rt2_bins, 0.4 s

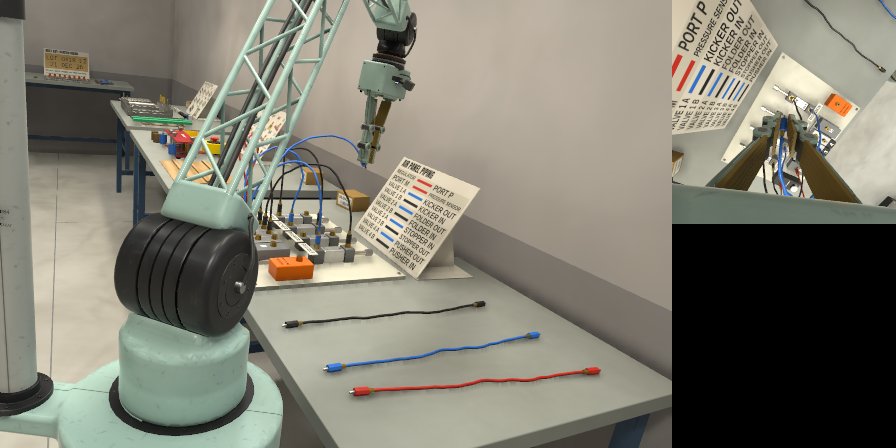R 834 -251 310, -5 9 -99, -78 61 9, 13. Base. Camera -617 -176 534, 96 -1 -29, 3 -99 13

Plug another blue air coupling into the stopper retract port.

0 209 155 133 168 88 150 255 128 128 128
